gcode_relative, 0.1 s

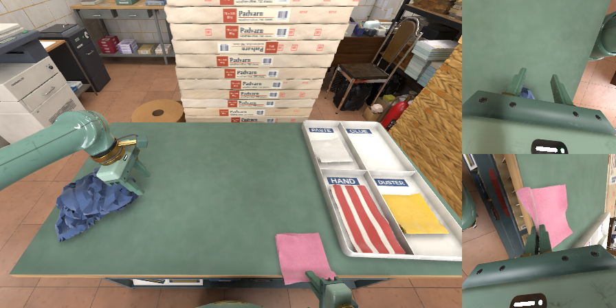R 214 -220 840, 70 14 -70, 71 0 71, 4. L 425 258 992, 0 -26 -97, -100 0 0, 50. Base. Head 0 48. Camera 120 0 1454, 67 0 -74, 0 -100 0

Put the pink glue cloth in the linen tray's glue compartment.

T1 G91 G1 X6.8 Y0.0 Z9.4 A-0.5 B3.0 C0.0 S3.4
